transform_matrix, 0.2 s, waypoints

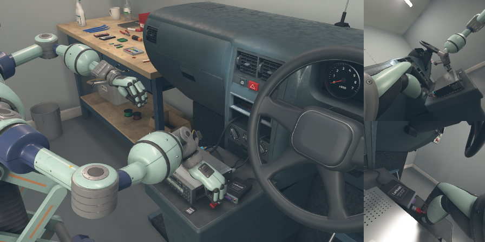R 522 -547 21, 12 -1 -99, 21 -98 3, 1, tips 16 34 124, 16 56 125, 7 44 66, -10 42 59. L 521 -116 175, 19 -59 -79, -24 75 -61, 0, tips 14 -45 123, 22 -52 126, 4 -50 125, -12 -51 122. Camera 0 -1102 713, 51 71 -49, 80 -60 -2
right matrix: 0.971 0.208 0.119 0.522 0.210 -0.978 -0.008 -0.547 0.115 0.033 -0.993 0.021; gripper: 0.001; thumb: 0.016 0.034 0.124; index: 0.016 0.056 0.125; middle: 0.007 0.044 0.066; ring: -0.010 0.042 0.059
left matrix: -0.954 -0.236 0.188 0.521 -0.301 0.753 -0.585 -0.116 -0.003 -0.614 -0.789 0.175; gripper: 0.000; thumb: 0.014 -0.045 0.123; index: 0.022 -0.052 0.126; middle: 0.004 -0.050 0.125; ring: -0.012 -0.051 0.122

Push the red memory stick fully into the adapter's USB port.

right matrix: 0.971 0.208 0.120 0.522 0.212 -0.977 -0.025 -0.547 0.112 0.050 -0.992 0.021; gripper: 0.003; thumb: 0.016 0.032 0.124; index: 0.016 0.058 0.125; ring: -0.010 0.041 0.060
left matrix: -0.955 -0.235 0.180 0.521 -0.295 0.760 -0.579 -0.116 0.000 -0.607 -0.795 0.176; thumb: 0.015 -0.048 0.121; index: 0.020 -0.046 0.124; middle: 0.004 -0.048 0.124
